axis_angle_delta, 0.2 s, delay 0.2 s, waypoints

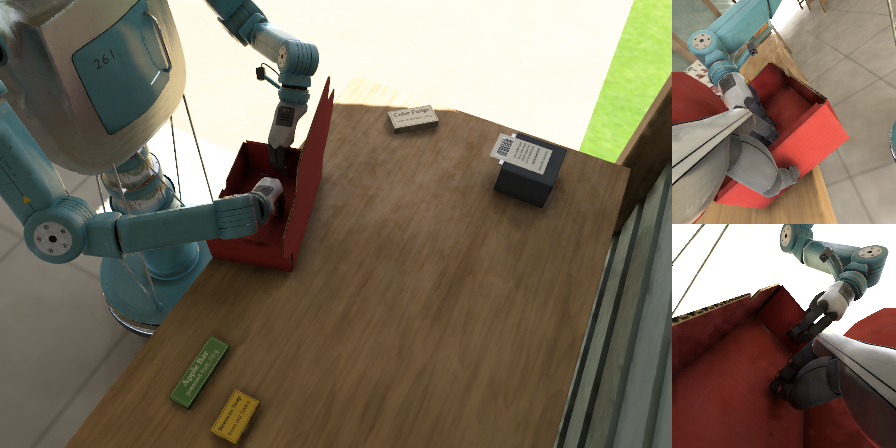R 452 -34 796, 6 20 -98, -17 97 19, 0, tips 13 46 122, 21 45 123, 6 50 125. L 408 85 818, 0 -2 -100, -23 97 -2, 13, tips 15 -36 122, 20 -63 124, 5 -64 123. Base. Camera 857 -576 1689, -26 52 -81, 90 43 0

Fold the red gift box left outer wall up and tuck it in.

right position: -0.1 -0.1 -0.5; rotation: -0.81 0.58 0.01 0.3; thumb: 0.7 3.0 -1.7; index: -0.3 -1.9 -1.2; middle: -0.1 -1.3 -0.7
left position: 0.1 0.1 -0.4; rotation: 0.85 0.53 0.06 0.2; gripper: 0.0; thumb: 0.2 -2.4 -1.0; index: 0.0 1.8 -0.7; middle: 0.0 0.6 -0.2
base: 0.0 0.0 0.0
